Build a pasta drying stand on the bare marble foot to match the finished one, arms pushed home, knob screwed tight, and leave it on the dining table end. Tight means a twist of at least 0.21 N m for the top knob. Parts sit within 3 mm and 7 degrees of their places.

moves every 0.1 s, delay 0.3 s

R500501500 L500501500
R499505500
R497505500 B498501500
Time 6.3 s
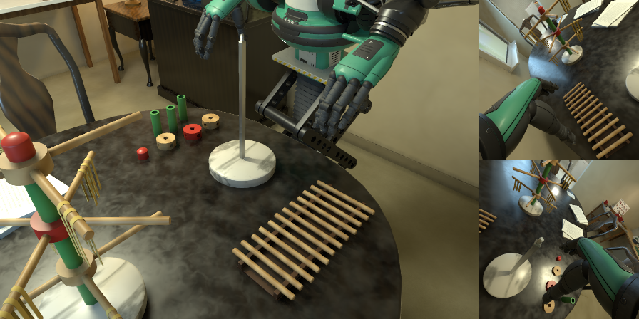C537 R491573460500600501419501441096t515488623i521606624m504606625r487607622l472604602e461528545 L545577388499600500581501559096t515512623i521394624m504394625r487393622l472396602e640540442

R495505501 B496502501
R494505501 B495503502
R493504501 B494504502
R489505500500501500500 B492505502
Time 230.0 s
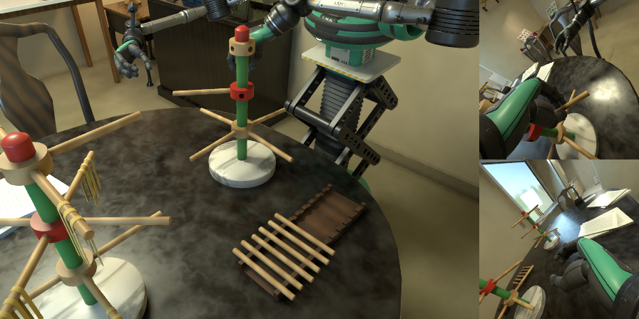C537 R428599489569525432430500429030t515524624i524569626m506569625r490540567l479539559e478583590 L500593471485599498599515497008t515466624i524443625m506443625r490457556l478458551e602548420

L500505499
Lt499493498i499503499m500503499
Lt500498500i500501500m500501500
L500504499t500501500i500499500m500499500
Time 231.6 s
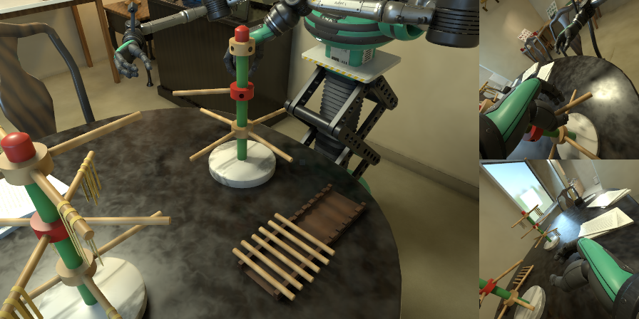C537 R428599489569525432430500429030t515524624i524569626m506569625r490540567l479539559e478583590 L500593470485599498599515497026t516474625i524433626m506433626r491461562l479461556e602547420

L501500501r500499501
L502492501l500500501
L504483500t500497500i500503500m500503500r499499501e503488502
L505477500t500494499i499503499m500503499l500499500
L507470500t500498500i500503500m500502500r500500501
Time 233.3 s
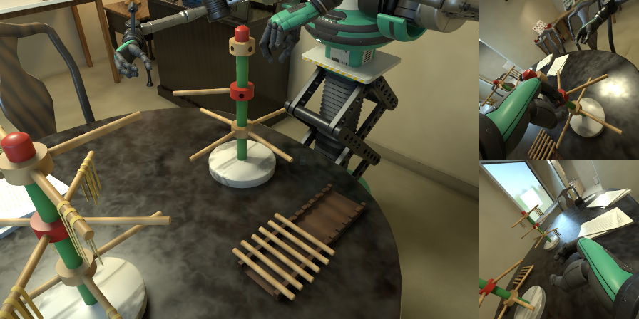C537 R428599489569525432430500429030t515524624i524569626m506569625r490540567l479539559e478584590 L522579453483598496598517513011t516465623i523440625m506439625r490459565l479461558e631548421

L508539455499490501500e515509506
L507539455499489502500e512507505
L507538455499489502500e508504503
L507540456499489502500e504506502
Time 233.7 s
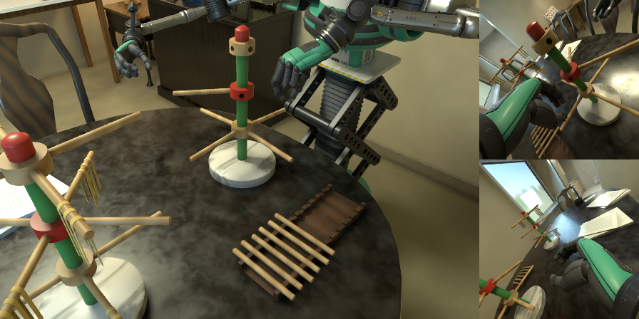C537 R428599489569525432430500429030t515524624i524569626m506569625r490540567l479539559e478584590 L527594435482598494594519527015t515468625i524438625m506438626r490460566l479461560e642555423

L506539455499488502500
L506540456499487502500
L506541458499487502500
L507543460499488502500
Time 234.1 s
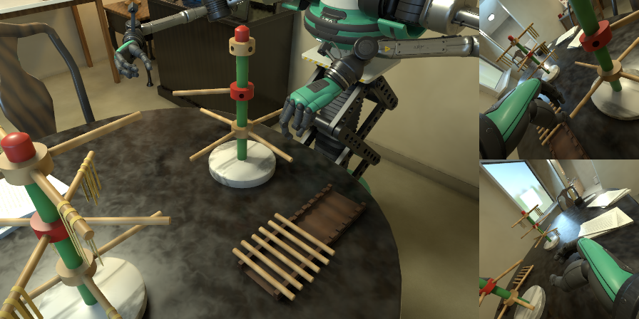C537 R428599489569525432430500429030t515524624i524569626m506569625r490540567l479539559e478583590 L530609415481598490589521541015t515468625i524438625m506438626r490460566l479461560e646558425

L507544461499488502500
L507542465498488501500
L506536470498490501500
L504528476499493501500
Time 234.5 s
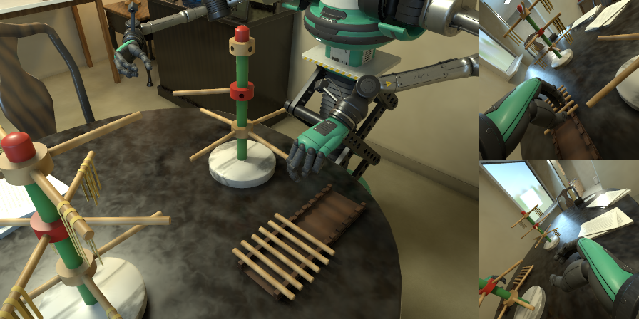C537 R428599489569525432430500429030t515524624i524569626m506569625r490540567l479539559e478583590 L533625397481597486579524556015t515468625i524438625m506438626r490460566l479461560e644561424

L502521482499495501500
L501514489
L500508496
L500505499500499500500
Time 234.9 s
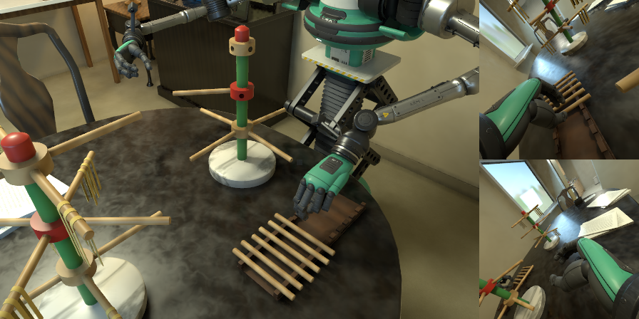C537 R428599489569525432430500429030t515524624i524569626m506569625r490540567l479539559e478583590 L535638384482597482570526566015t515468625i524438625m506438626r490460566l479461560e639565422

hold
hold
L498511498500500501500
L497518497
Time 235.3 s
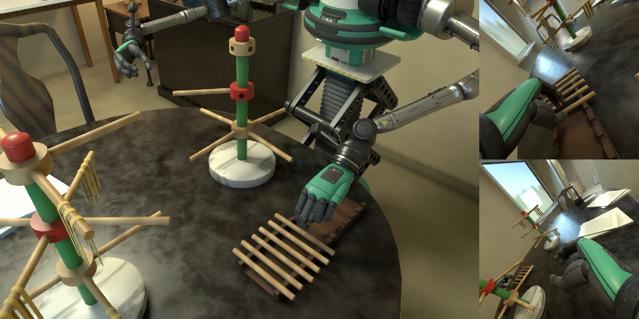C537 R428599489569525432430500429030t515524624i524569626m506569625r490540567l479539559e478583590 L535641381482597481568526568015t515468625i524438625m506438626r490460566l479461560e637566422

L497522497
L497520497t500496500i500502500m500503500
L497514497t500494500i500505500m500506500
L497508498t500494500
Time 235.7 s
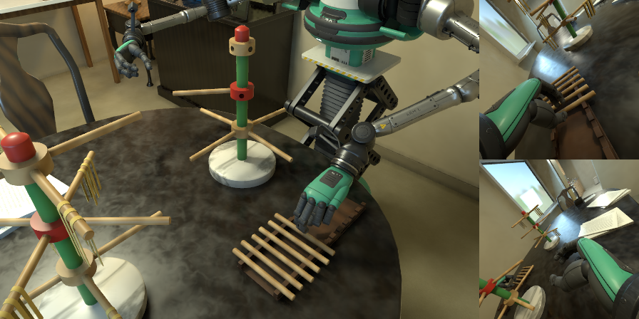C537 R428599489569525432430500429030t515524624i524569626m506569625r490540567l479539559e478583590 L535644380481596481568526568015t515468625i524438625m506438626r490460566l479461560e636567422

Lt500498500i500505500m500500499
Lt500495498i500501499m500502498
Lt501490497i499502499m500504498r500500498l500500499
Lt501486495i499504498m500507498r500500497l501500497
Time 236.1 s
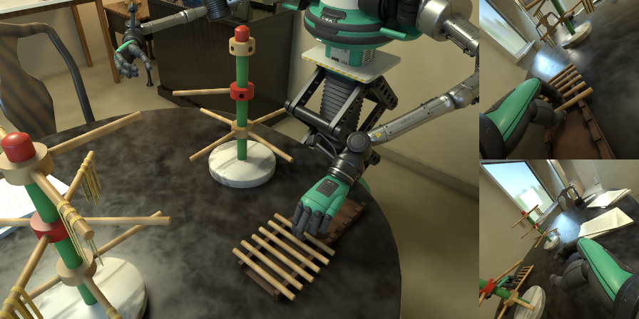C537 R428599489569525432430500429030t515524624i524569626m506569625r490540567l479539559e478583590 L533648379481596481568527568009t515465625i524441626m506441626r490460566l479461560e633569421

Li499505498
Lr500500497l501500497
L500503500t501489496r500500497
L500496500l500500498
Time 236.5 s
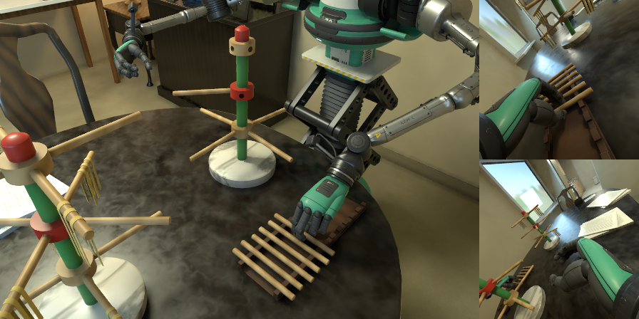C537 R428599489569525432430500429030t515524624i524569626m506569625r490540567l479539559e478583590 L533648379481596481568527568008t515464625i524441625m507442625r490460564l479461558e633569421

L499486501500501500500t501490497m499506498r500500497l500500498e505490500
L496475505500505500500i499504499m499505498l500500498e506485500
L490468510501509499500t501490497r499500497l500499498
L483466517501513498500r499499498l500499498
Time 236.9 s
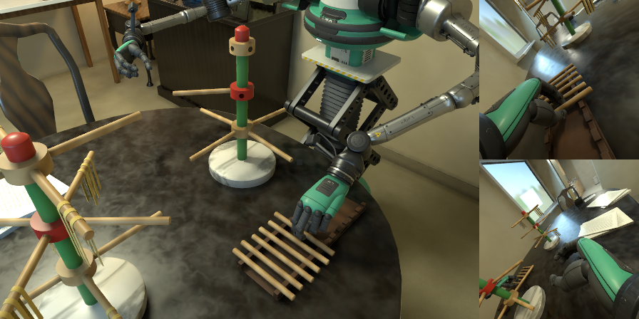C537 R428599489569525432430500429030t515524624i524569626m506569625r490540567l479539559e478583590 L533647379481596481568526568007t515464624i524441625m507442626r491460561l479461555e633568421

L478466523501515498500
L474467527502517498500r500499499l500499499
L472468528502518498500r500499499l500499499
L472470527501519498500
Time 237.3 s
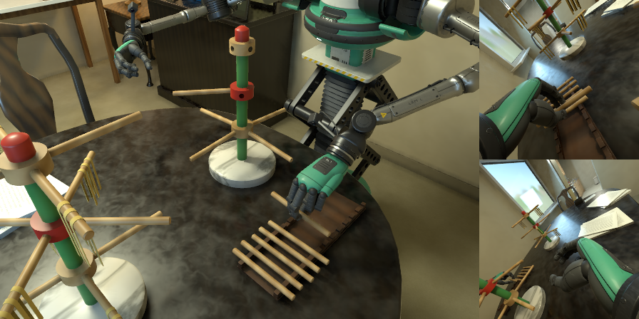C537 R428599489569525432430500429030t515524624i524569626m506569625r490540567l479539559e478583590 L529633383481597484576525560008t515464624i523441625m506442626r490460558l479460552e636562421

L473472527501519497500
L474473526501519497500t501491498r500499499e481483497
L474472526501519498500
L474472525501518498500
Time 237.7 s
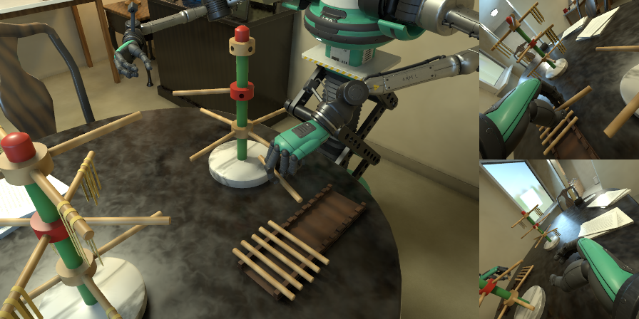C537 R428599489569525432430500429030t515524624i524569626m506569625r490540567l479539559e478583590 L518617395480598490589522539008t515464624i523441625m506442626r490459557l478459551e632557420

L475474525501517497500
L479479522501514498500
L483485517500511499500
L488491512500508499500
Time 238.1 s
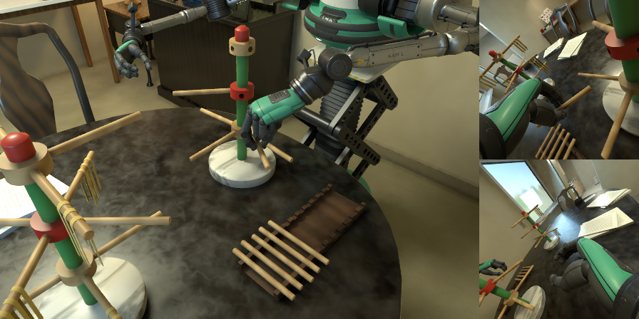C537 R428599489569525432430500429030t515524624i524569626m506569625r490540567l479539559e478583590 L507604406482598496597518514008t515464625i523441625m506442626r490458556l478459551e623551419

L492495508500506499500
L496499505
hold
Lt500491497r500499500
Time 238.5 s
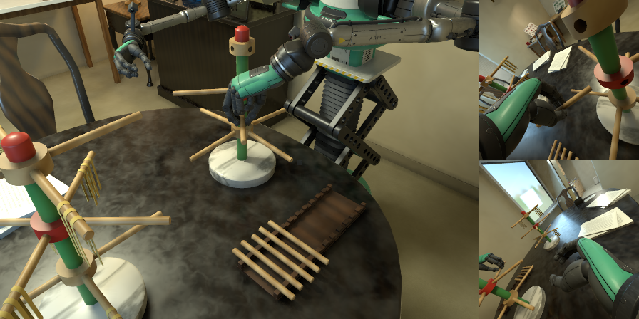C537 R428599489569525432430500429030t515524624i524569626m506569625r490540567l479539559e478583590 L499595414485599499599515497008t515464625i523441625m506442626r490458556l478459551e615549419

hold
hold
hold
L500505502499502500500
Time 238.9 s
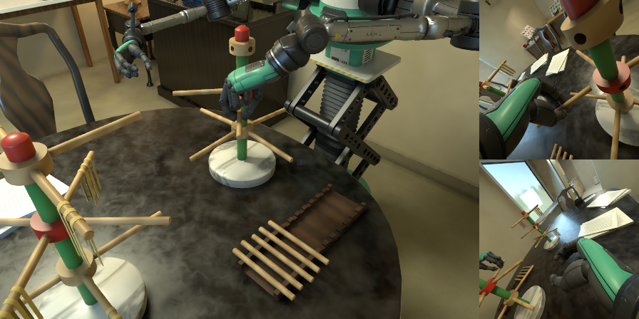C537 R428599489569525432430500429030t515524624i524569626m506569625r490540567l479539559e478583590 L498593415485599500599515494008t515464625i523441625m506442626r490458556l478459551e613548419

L501504504498503500500
L501504506498503500500
L501504505
L500504505500501500500
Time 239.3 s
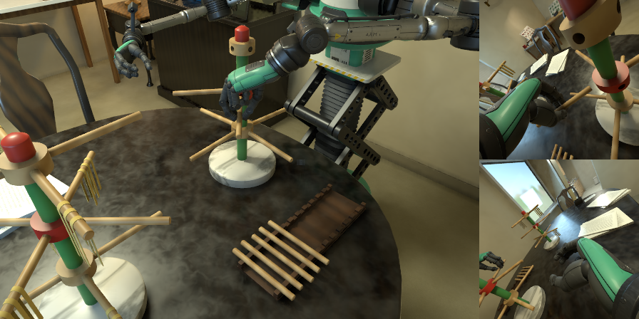C537 R428599489569525432430500429030t515524624i524569626m506569625r490540567l479539559e478583590 L498593415485599499599515492008t515464625i523441625m506442626r490457556l478459551e613548419

L500504505
L500505505
L501505504
hold
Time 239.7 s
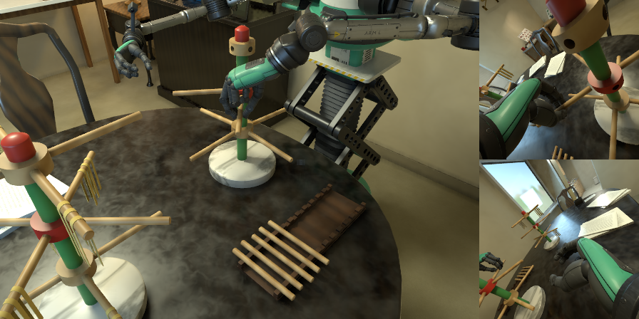C537 R428599489569525432430500429030t515524624i524569626m506569625r490540567l479539559e478583590 L498593417485599498598515490008t515464625i523441625m506442626r490457556l478459551e614548419

hold
hold
hold
hold
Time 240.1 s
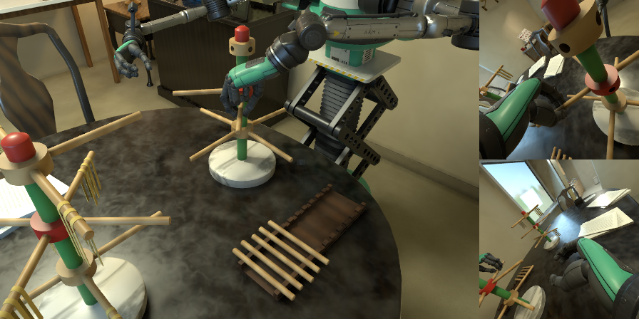C537 R428599489569525432430500429030t515524624i524569626m506569625r490540567l479539559e478583590 L499593419485599498598515490008t515464625i523441625m506442626r490457556l478459551e614548419

L500504504500499500500
L501504508
L502504509499499500500
L502504507e502493501
L501505506500499500500e501494501
L500505505e500499500
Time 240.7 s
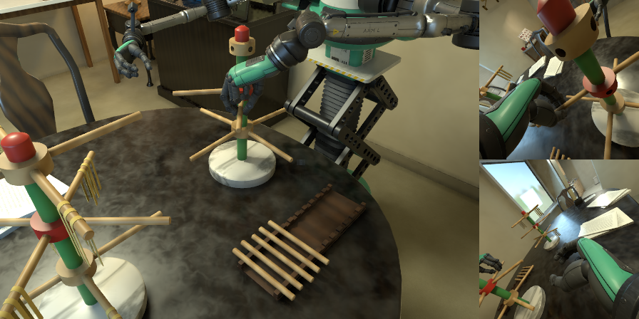C537 R428599489569525432430500429030t515524624i524569626m506569625r490540567l479539559e478583590 L499593421485599498599515491008t515464625i523441625m506442626r490457556l478459551e614548419

Le500500500
hold
hold
hold
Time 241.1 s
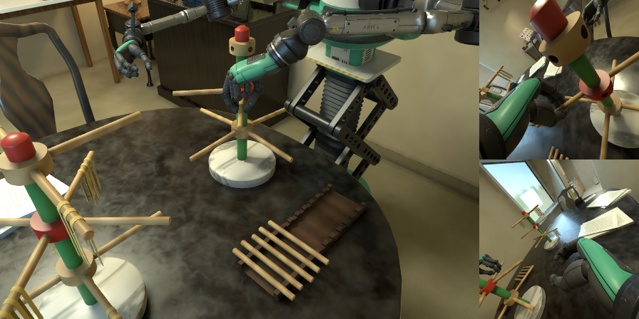C537 R428599489569525432430500429030t515524624i524569626m506569625r490540567l479539559e478583590 L499593423485599497599515492008t514464625i523441625m506442626r490457556l478459551e615546419

L501504501t500493498i500503499m500503499
L500503501t500498500i500501500m500501500
L500503501t500501500i500499500m500499500
Lt500501500i500499500m500499500
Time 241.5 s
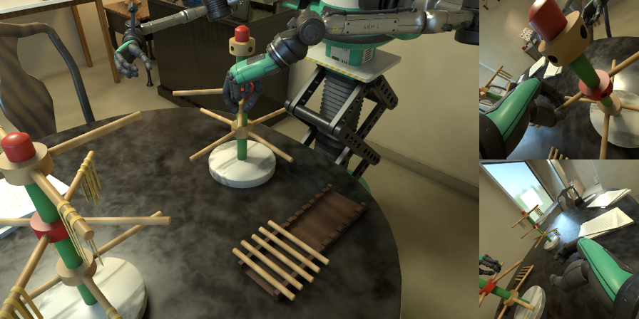C537 R428599489569525432430500429030t515524624i524569626m506569625r490540567l479539559e478583590 L499593423485599497599515492008t514464625i523441625m506442626r490457556l478459551e615546419

Lt500501500i500498500m500498500
Lt501502500i500497500m500497500
Lt501506500i500494500m500494500r500501501l500501501
Lt501508500i500493500m500493500r500500503l501502503
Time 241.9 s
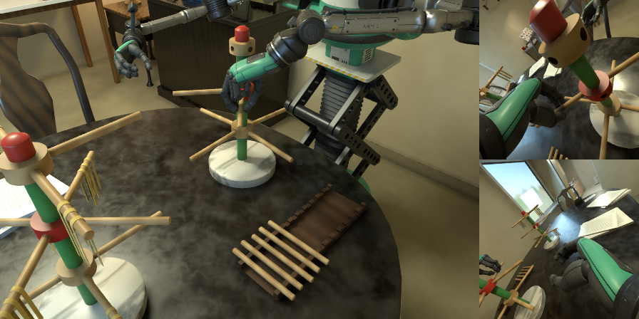C537 R428599489569525432430500429030t515524624i524569626m506569625r490540567l479539559e478583590 L499593423485599498599515492011t514466625i524440625m506440626r490457556l478459551e615546419

Li500496500m500495499r500501504l501502505
Lt500503499r500503505
Lr500502506
Lr500501505l500500502
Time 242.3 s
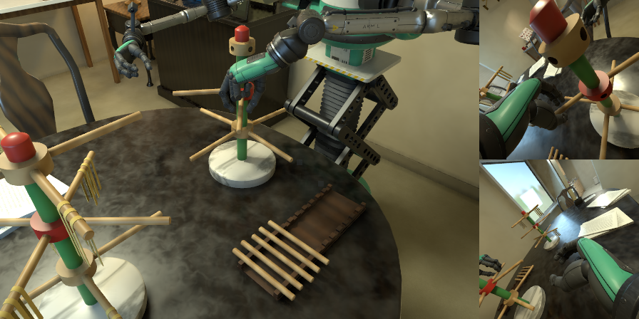C537 R428599489569525432430500429030t515524624i524569626m506569625r490540567l479539559e478583590 L499593423485599498599515492024t515473625i524433625m506434626r490458558l479460553e615546419

hold
Ll500500502
L501500500l500500502
L502493500
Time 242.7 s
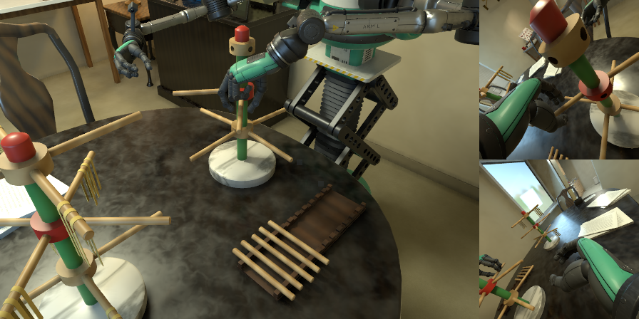C537 R428599489569525432430500429030t515524624i524569626m506569625r490540567l479539559e478583590 L499593423485599498599515492027t515474624i524433625m506432625r490460565l479461557e615546419

L503486499500499500500t500496500i500505500m500504500
L505484498500498500500
L510485493500496501500m500504500
L517492484500493501500t501500500m500501500
L523502474500490501500t501496499i500503499m500502499r500500499l501500499
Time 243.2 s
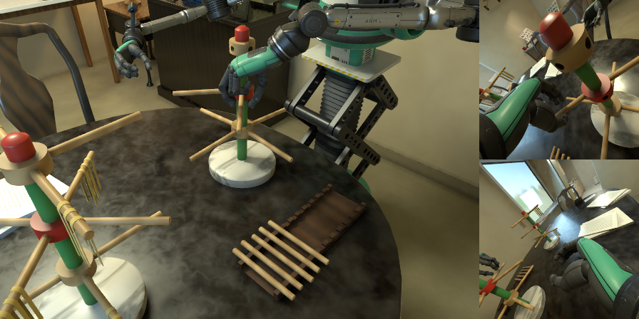C537 R428599489569525432430500429030t515524624i524569626m506569625r490540567l479539559e478583590 L500590423485599497599515492026t515474624i524433625m506433625r490460566l478461559e615545420

L528513466501487502500t500501500i500501500m500499500r500500501l501500500
L529525464501485502500t500497500i500502500m500501500r499500500
L526535466500484502500t500494499i499503499m500503499r500500497l500499498
L521542469500485502500m500504499r500500497l500500497e520510503
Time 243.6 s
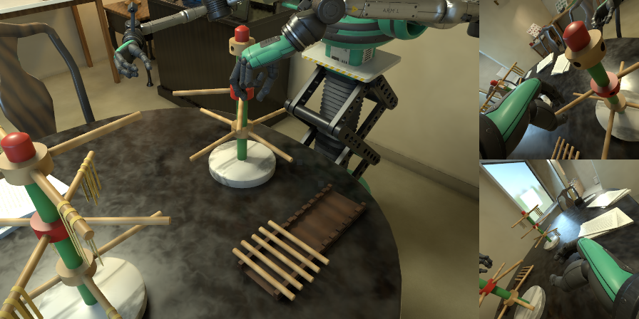C537 R428599489569525432430500429030t515524624i524569626m506569625r490540567l479539559e478583590 L506583416484599496599516502017t515470624i524438625m506437625r490460566l479461559e623545420

L517546472500485502500t500502501i500498501m500500501r500500501l500500501
L515549474499485502500i501496501r500500502l500500502
L514551475499485502500m500498501r500500502l500500502
L514551475499486502500t500501500l500500501
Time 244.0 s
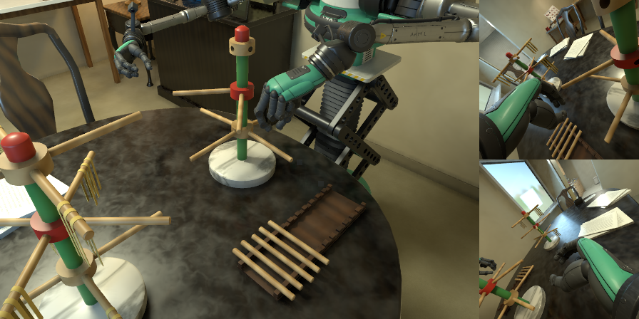C537 R428599489569525432430500429030t515524624i524569626m506569625r490540567l479539559e478583590 L517595402482598493595519524009t515465623i523442624m506440624r490460563l479460557e633550421

L514550475499486502500
L514549475499485502500
L515547473499485502500
L515544474499486502500
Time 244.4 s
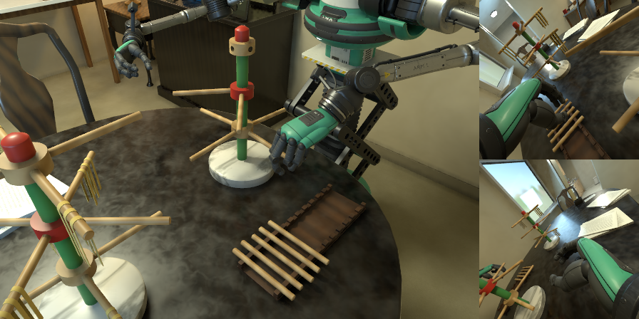C537 R428599489569525432430500429030t515524624i524569626m506569625r490540567l479539559e478583590 L523614390481598489587522543016t515469624i524438625m506438625r490460566l479461559e636555421

L514538477499488502500e495510499
L511530482499490501500
L507523487499493501500
L504516492499496501500
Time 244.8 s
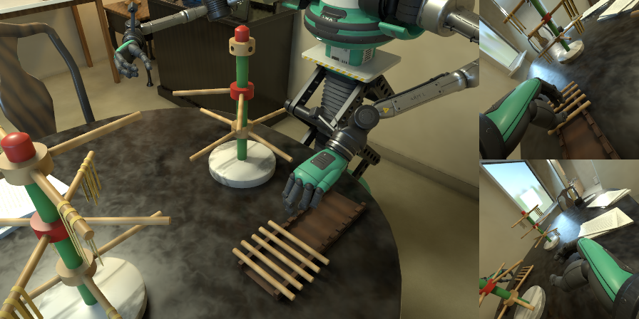C537 R428599489569525432430500429030t515524624i524569626m506569625r490540567l479539559e478583590 L529632379481597484576525560016t515468624i524438625m506438625r490460566l478461559e635561421

L503510497499498500500
L501506500
hold
hold
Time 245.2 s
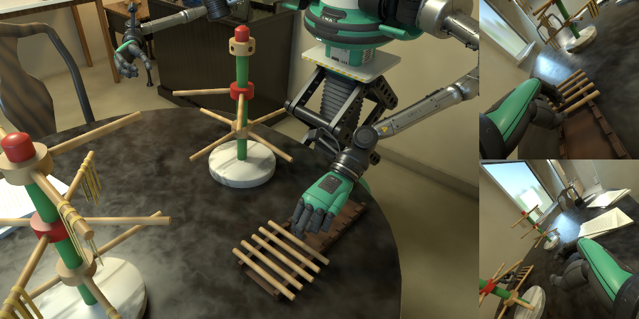C537 R428599489569525432430500429030t515524624i524569626m506569625r490540567l479539559e478583590 L533641373481596481569526568016t515468624i524438625m506438625r490460566l478461559e633564421

L499512499
L498519498
L497522497
L497519497t500498500i500503500m500503500
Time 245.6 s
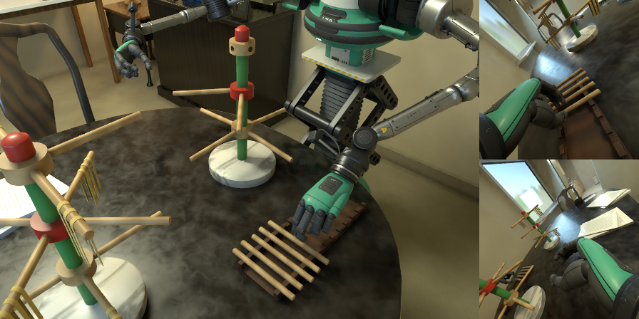C537 R428599489569525432430500429030t515524624i524569626m506569625r490540567l479539559e478583590 L533641373482596481568527568016t515468624i524438625m506438625r490460566l478461559e632565421

L497514497t500496500i500505500m500505500
L498508497t500496500i500505500m500505500
Lt500496500i500505500m500506500
L500505500t500499499i500501499m500501499
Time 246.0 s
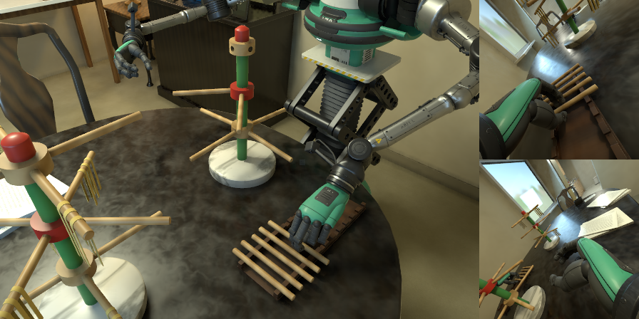C537 R428599489569525432430500429030t515524624i524569626m506569625r490540567l479539559e478583590 L532648372482596481568526568013t515468624i524439625m506439625r490460566l478461559e629568420

L500505500t500494498i499502499m500502498r500500499l500500499
Lt501489496i499504498m499504497r500500497l501500497
Lt501488497m499505498
Lt501490497i499505498r500500497l501499497
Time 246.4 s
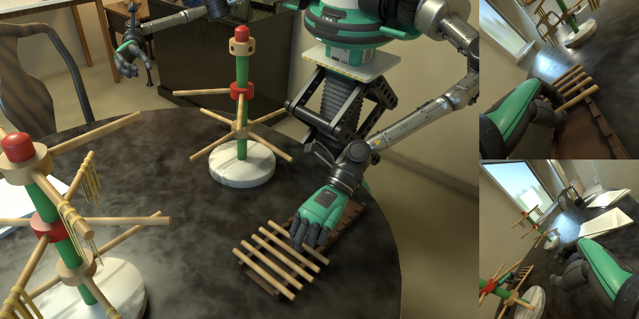C537 R428599489569525432430500429030t515524624i524569626m506569625r490540567l479539559e478583590 L531648371482596481568527568009t515467624i524442625m507442626r490460566l478461559e628568420

Lr500500497
Lr500500497l500500498
L500500500t501491497r500500497l500500498
L500491501500499500500i499504499r500500497l500500498
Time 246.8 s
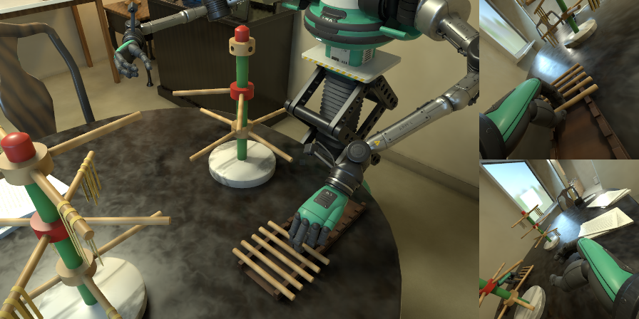C537 R428599489569525432430500429030t515524624i524569626m506569625r490540567l479539559e478583590 L531648371482596481568527568007t515465624i524442625m506442625r490460562l479460556e628568420

L501480505502496499500t501492498m500504498l500499498
L503471514504492497500r500499498l500499498e509482500
L504467526506490495500
L505467535507488494500t500492498m500503499l500499499
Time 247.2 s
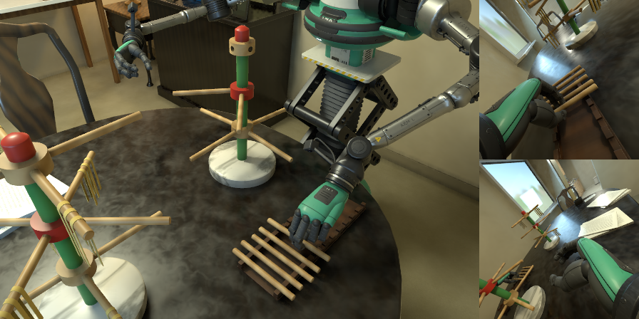C537 R428599489569525432430500429030t515524624i524569626m506569625r490540567l479539559e478583590 L531644371482596481567526569008t515465624i523442625m506443625r490460559l479460553e629567420

L506469541508488494500r499499499l500499499
L507470543508488494500
L506472545509488494500r500498499
L505473546509488495500
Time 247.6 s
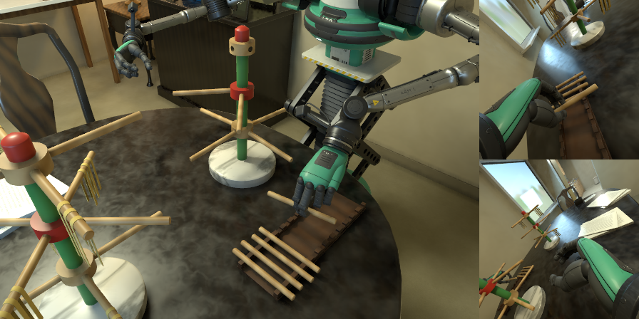C537 R428599489569525432430500429030t515524624i524569626m506569625r490540567l479539559e478583590 L533629383491599487557516580008t515465624i523442625m506442625r490459557l478459552e633561421

L504474547509488495500e488487498
L503476547509487495500
L501476548509487496500
L499478548510487496500
